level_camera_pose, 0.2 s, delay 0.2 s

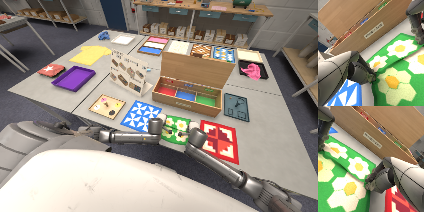R 213 726 292, 0 100 2, 30 -2 95, 0, tips 17 39 136, 26 55 136, 7 56 136, -12 52 132. L 29 727 348, 1 100 2, -30 2 -95, 0, tips 18 -46 135, 24 -54 136, 6 -52 135, -11 -51 132. Base. Head 20 54. Camera 743, 0 81 58, 100 0 0
R553681323500600502530498595000t500500500i500500500m500500500r500500500 L507682337501600502470502405000t500500500i500500500m500500500r500500500 B500500500 E500500

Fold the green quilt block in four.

R553682323501600502530498595000t503526489i496485494m499493496 L507682337500600502470502405000t503478491i497514495m500507496
